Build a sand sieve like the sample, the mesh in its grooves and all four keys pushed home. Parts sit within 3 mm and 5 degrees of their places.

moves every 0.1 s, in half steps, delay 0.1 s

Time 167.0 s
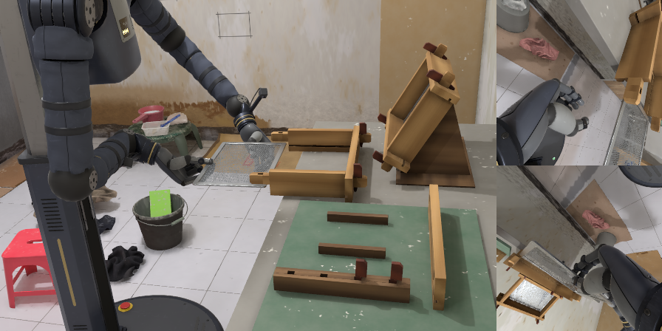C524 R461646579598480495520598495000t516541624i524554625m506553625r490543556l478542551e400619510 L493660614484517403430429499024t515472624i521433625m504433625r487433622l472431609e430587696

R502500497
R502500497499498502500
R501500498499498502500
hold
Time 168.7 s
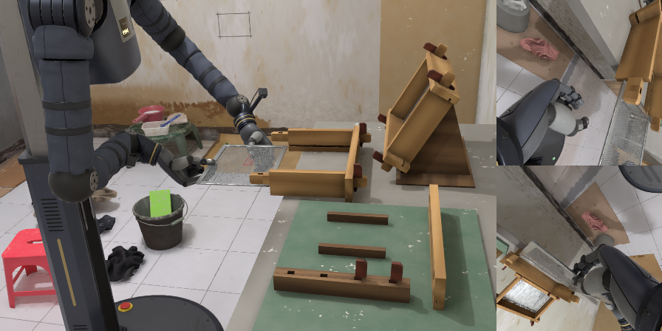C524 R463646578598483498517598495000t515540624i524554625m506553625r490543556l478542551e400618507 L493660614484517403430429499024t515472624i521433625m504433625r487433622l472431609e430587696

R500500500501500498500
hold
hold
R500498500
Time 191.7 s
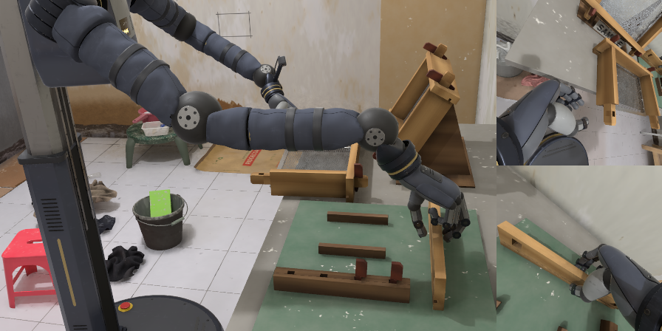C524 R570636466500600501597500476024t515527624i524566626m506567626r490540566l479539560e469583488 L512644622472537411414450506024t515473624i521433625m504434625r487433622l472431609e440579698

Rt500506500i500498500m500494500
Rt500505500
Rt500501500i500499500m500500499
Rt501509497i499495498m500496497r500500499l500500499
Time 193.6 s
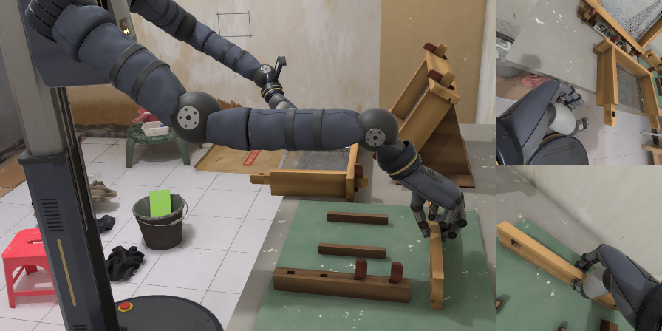C524 R570636466500600501597500476010t515534624i524560625m506560625r490542556l478541551e469583488 L512644621472537411414450506024t515473624i521433625m504434625r487433622l472431609e440579698

R494418499
R490420501
R489428503500498500500
R487442507500492500500
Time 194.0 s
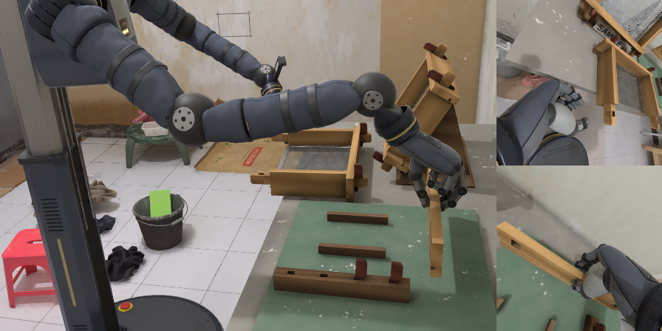C524 R568617467501600501597499476010t515534624i524560625m506560625r490543556l478542551e467583485 L512644622472537411414450506024t515473624i521433625m504434625r487433622l472431609e440579698

R482466513499484502500
R474486518499476502500
R472496521502472501500
R473496519502472501500
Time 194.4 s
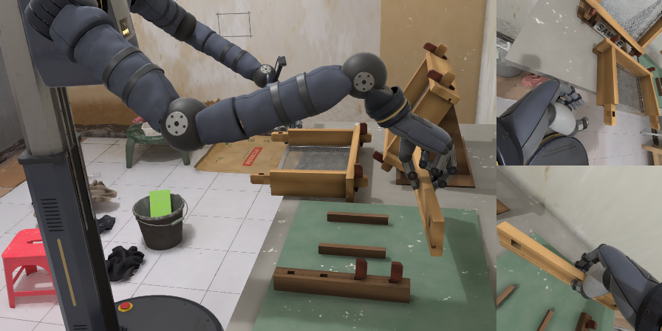C524 R564613469500600500599500489010t515534624i524560625m506560625r490543556l478542551e465584483 L512644622472537411414450506024t515473624i521433625m504434625r487433622l472431609e440579698

R473496519500472500500
R475496520500472500500
R477496521500472500500
R477496521500472500500
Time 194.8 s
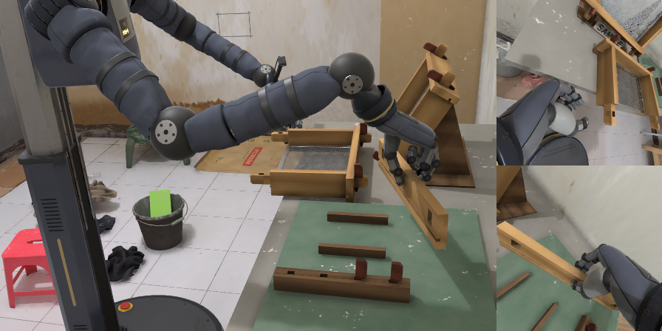C524 R558612474500600500599500510010t515534624i524560625m506560625r490543556l478542551e460587480 L512644621472537411414450506024t515473624i521433625m504434625r487433622l472431609e440579698

R477496521502472501500
R478496520502472501500
R476498519500472500500
R474498518500472500500
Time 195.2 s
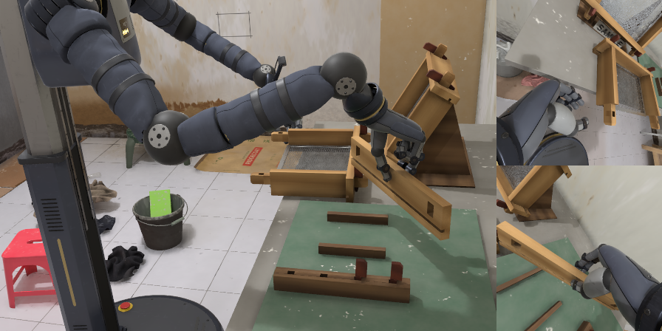C524 R553612478500600500595500531010t515534624i524560625m506560625r490543556l478542551e458588478 L512644621472537411414450506024t515473624i521433625m504434625r487433622l472431609e440579698

R473496519500472500500
R473496519500472500500
R473496519502472501500
R475494520502474501500
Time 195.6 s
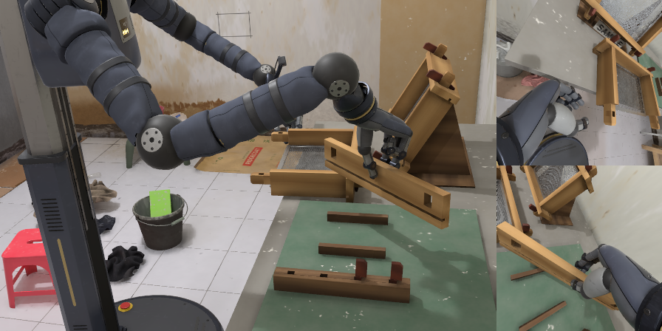C524 R548611482500600500586500551010t515534624i524560625m506560625r490543556l478542551e455589476 L512644621472537411414450506024t515473624i521433625m504434625r487433622l472431609e440579698

R475496520500474500500
R473498519500472500500
R473498519500472500500
R475496520500472500500
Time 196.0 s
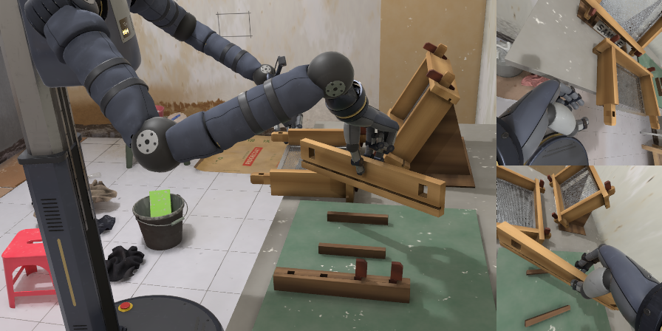C524 R542611486500600500574500567010t515534624i524560625m506560625r490543556l478542551e453590475 L512644622472537411414450506024t515473624i521433625m504434625r487433622l472431609e440579698

R475496520502472501500
R473496519502472501500e498504503
R473496519500472500500
R474496522500472500500
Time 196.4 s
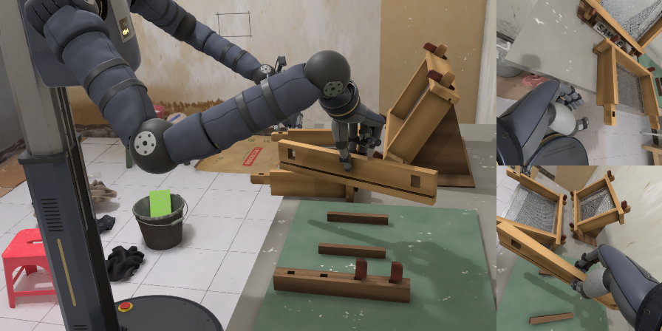C524 R536610490501600500558499581010t515534624i524560625m506560625r490543556l478542551e452590475 L512644621472537411414450506024t515473624i521433625m504434625r487433622l472431609e440579698

R474496522499472502500
R475498520499472502500
R477498526500472500500
R479498534502472501500
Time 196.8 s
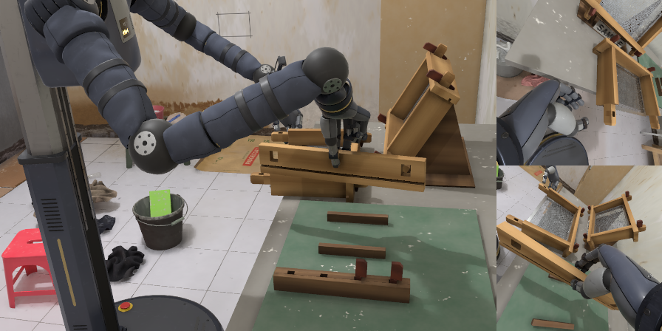C524 R531610495500600500540500592010t515534624i524560625m506560625r490543556l478542551e452590474 L512644622472537411414450506024t515473624i521433625m504434625r487433622l472431609e440579698

R479498538502472501500
R479496538500472500500
R480498537500474500500e504496500
R481498538500474500500e503488490
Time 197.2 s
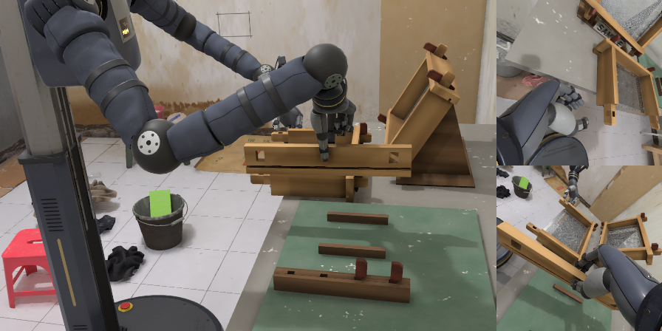C524 R527610503501600500520500598010t515534624i524560625m506560625r490543556l478542551e452591476 L512644622472537411414450506024t515473624i521433625m504434625r487433622l472431609e440579698

R480498537500472500500e505484487
R480498537502472501500e507484488
R481500538502472501500e509484489
R483500539500472500500e510484494
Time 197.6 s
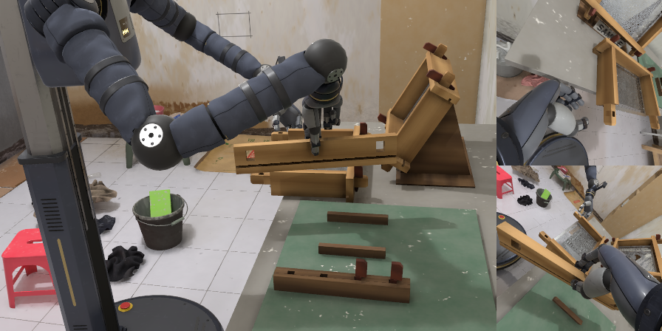C524 R522610511500600500499500600010t515534624i524560625m506560625r490543556l478542551e453588474 L512644621472537411414450506024t515473624i521433625m504434625r487433622l472431609e440579698

R481500538500472500500e512490502
R481500538500474500500t501521492i498490496m499488494e512492502
R481502538502474501500e513488501
R482502536502472501500e515490506
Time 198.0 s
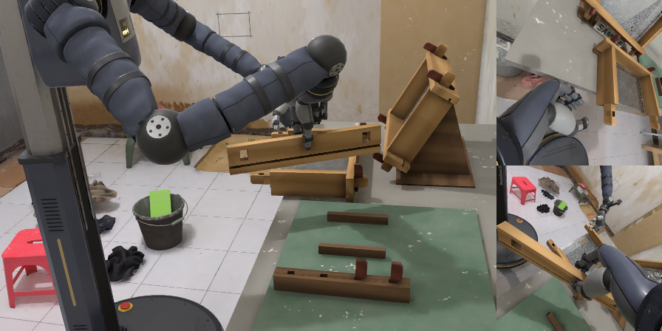C524 R518610519500600500478500598010t515534624i523560625m506560625r490543556l478542551e456586473 L512644621472537411414450506024t515473624i521433625m504434625r487433622l472431609e440579698

R482500536500472500500e515490506
R479502538500472500500e517486502
R480500537500472500500e518482501
R480500537500472500500e518484505
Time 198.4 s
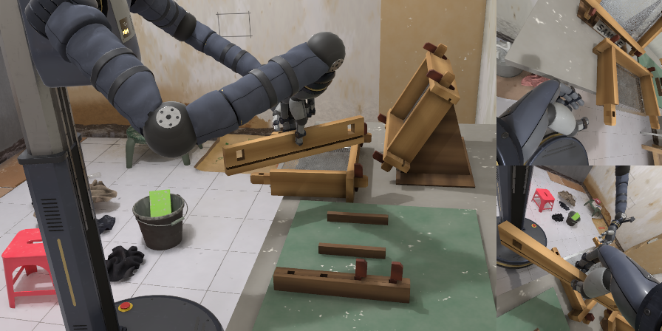C524 R514611528500600500456500590010t515534624i523560625m506559625r490543556l478542551e460582474 L512644622472537411414450506024t515473624i521433625m504434625r487433622l472431609e440579698

R481498538502472501500e519488511
R481498538502472501500e520488513
R480500537500474500500e519486511
R477500538500474500500e520482509
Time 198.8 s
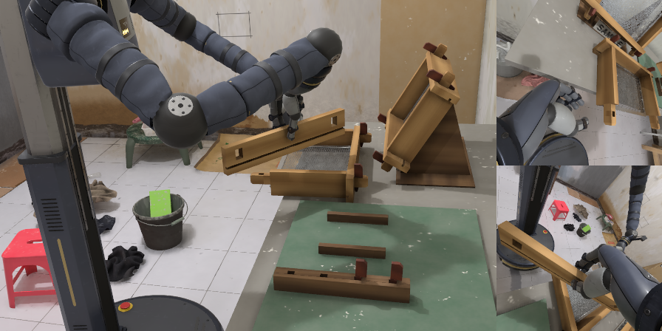C524 R510611536500600500440500580010t515534624i523560625m506559625r490543556l478542551e463580476 L512644622472537411414450506024t515473624i521433625m504434625r487433622l472431609e440579698

R477502538500472500500e522482510
R480502537500472500500e523488517
R481502538500472500500e522488522
R481498538502472501500e524484522
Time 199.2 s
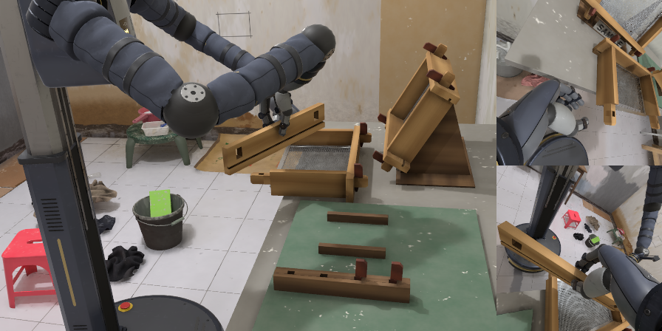C524 R505612544500600500425500566010t515534624i523560625m506559625r490543556l478542551e468577479 L512644621472537411414450506024t515473624i521433625m504434625r487433622l472431609e440579698

R480498537502472501500e523486524
R480500537500474500500e523488524
R477502542500474500500e524486527
R471506548500474500500e521492532
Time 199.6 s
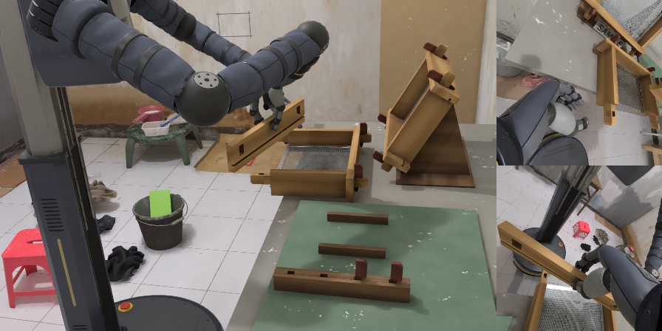C524 R501612552500600500413500549010t515534624i523560625m506559625r490543556l478542551e473574484 L512644621472537411414450506024t515473624i521433625m504434625r487433622l472431609e440579698

R466510554500476500500
R464514558500478500500
R463516559498480499500
R464518560498480499500e518500546
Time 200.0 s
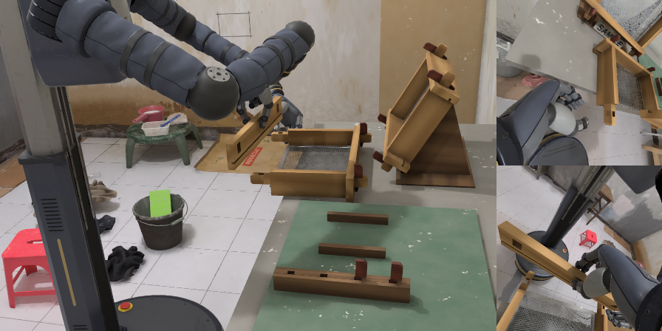C524 R493615564500600500405500532010t515534624i523560625m506559625r490543556l478542551e476574492 L512644622472537411414450506024t515473624i521433625m504434625r487433622l472431609e440579698

R471526552500482500500e519492540
R479538541500486500500e509502533
R492554523e498518524
R502566508e491524516
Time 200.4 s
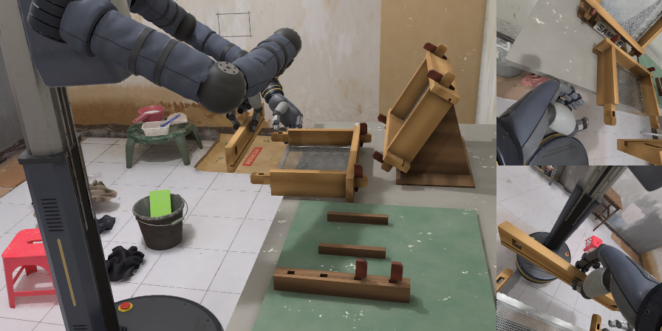C524 R487622574500600499402501521010t515534624i523560625m506560625r490543556l478542551e479575502 L512644622472536411414450506024t515473624i521433625m504434625r487433622l472431609e440579698

R506572501
R506568501
R502542501
R502512501
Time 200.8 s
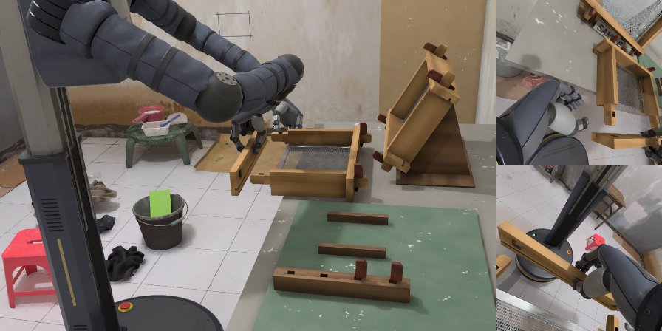C524 R489637575500600499402500521010t515534624i523560625m506559625r490543556l478542551e477580505 L512644622472537411414450506024t515473624i521433625m504434625r487433622l472431609e440579698

hold
hold
R505498498
R511498497
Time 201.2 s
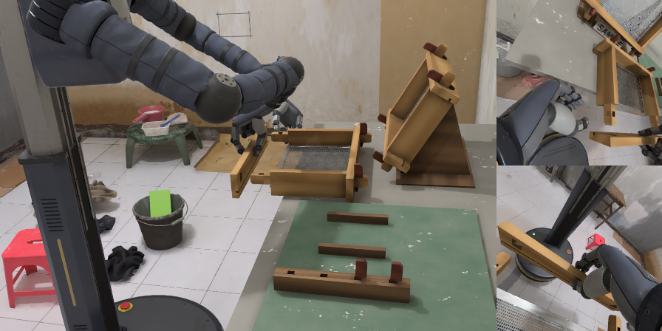C524 R489638575500600499402501521010t515534624i523560625m506559625r490543556l478542551e477581506 L512644622472537411414450506024t515473624i521433625m504434625r487433622l472431609e440579698

R513498498500498500500
R513500498
R510500499
R509498500
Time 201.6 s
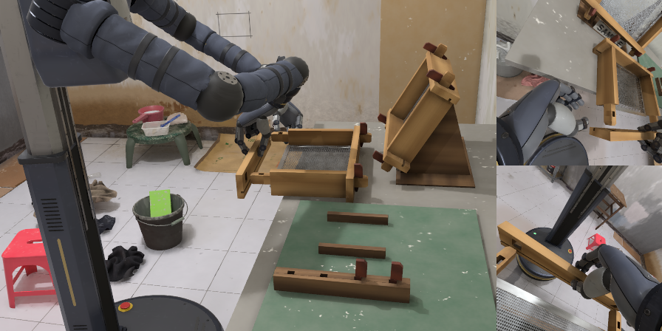C524 R492638574500600499402501520010t515534624i523560625m506559625r490543556l478542551e477580507 L512644622472537411414450506024t515473624i521433625m504434625r487433622l472431609e440579698

R504498500501498498500
hold
R500500500500500500500
hold
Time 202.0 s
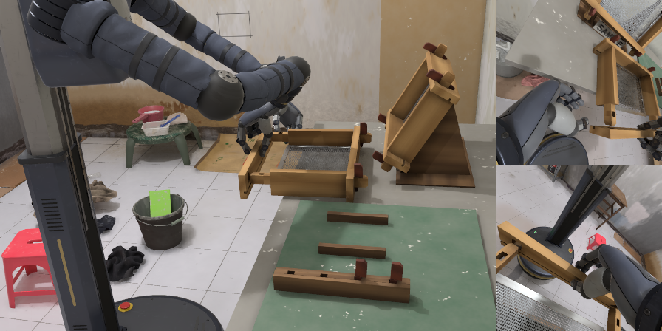C524 R493638574501600499402501519010t515534624i523560625m506559625r490543556l478542551e478580507 L512644622472537411414450506024t515473624i521433625m504434625r487433622l472431609e440579698

Rt500521492i499490497m499487494
hold
R501500498
R504500500
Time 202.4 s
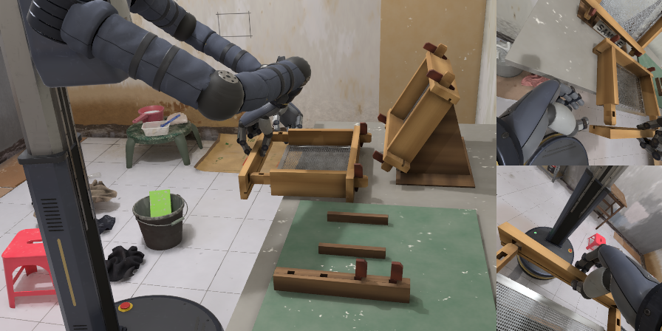C524 R493638574501600499402501520010t514534624i523560626m505560625r490543556l478542551e478580507 L512644622472537411414450506024t515473624i521433625m504434625r487433622l472431609e440579698

R504502500499500502500
R504502500
hold
hold
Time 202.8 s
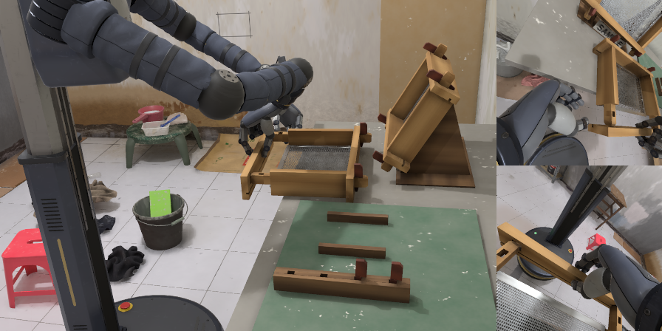C524 R494638575500600499402500520010t514534624i523560626m505560625r490543556l478542551e478580508 L512644622472537411414450506024t515473624i521433625m504434625r487433622l472431609e440579698

hold
R505498498
R508498498500502500500
R508498498
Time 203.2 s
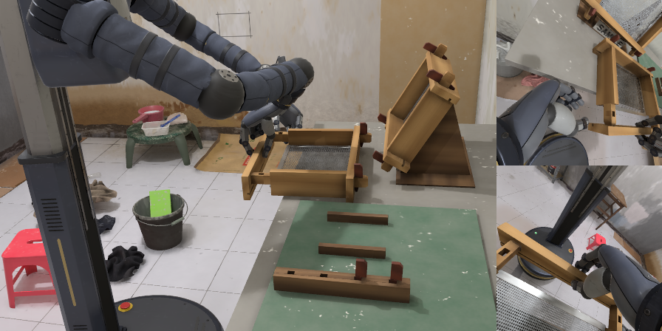C524 R495638574500600499402500520010t514534624i523560626m505560625r490543556l478542551e478580509 L512644622472537411414450506024t515473624i521433625m504434625r487433622l472431609e440579698

R508498498
R508498498
R508498498
R508498498
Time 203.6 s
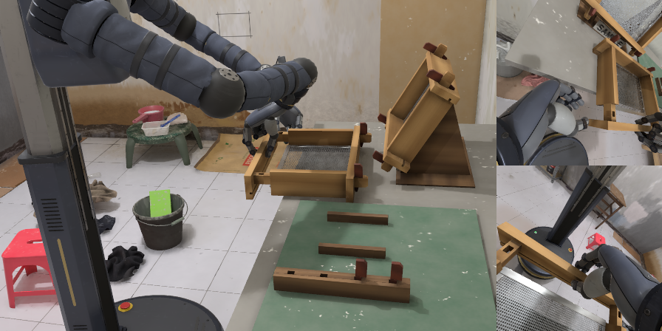C524 R497638574500600499402500520010t514534624i523560626m505560625r490543556l478542551e478579509 L512644622472537411414450506024t515473624i521433625m504434625r487433622l472431609e440579698

R508498498
hold
hold
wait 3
R500500500
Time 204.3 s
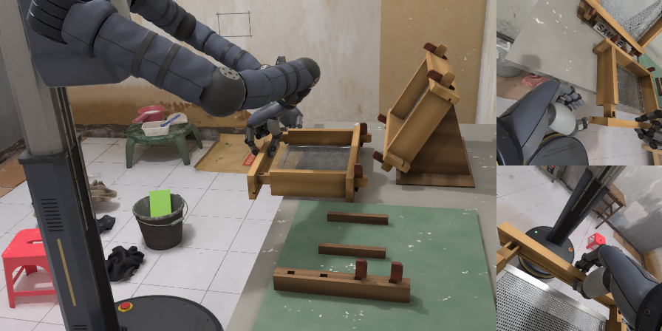C524 R498638573500600499402500520010t514534624i523560626m505560625r490543556l478542551e479579509 L512644622472537411414450506024t515473624i521433625m504434625r487433622l472431609e440579698

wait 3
R504500497
R509500496
R514502496
R514502496
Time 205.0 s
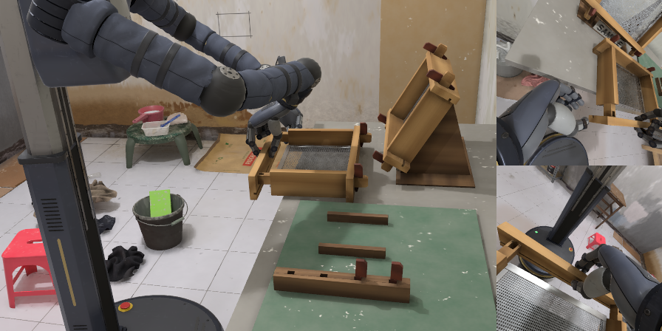C524 R499638573500600499402500520010t514534624i523560626m505560625r490543556l478542551e479579510 L512644622472537411414450506024t515473624i521433625m504434625r487433622l472431609e440579698

R514502496
R515502494
R515502494
R512502495
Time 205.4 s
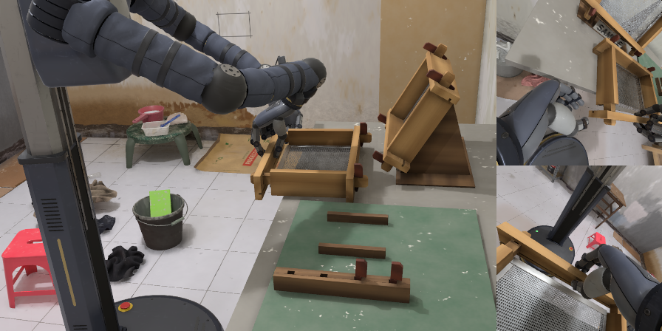C524 R501639573500600499402500520010t514534624i523560626m505560625r490543556l478542551e479578511 L512644622472537411414450506024t515473624i521433625m504434625r487433622l472431609e440579698

R506502497
R504502497
hold
hold
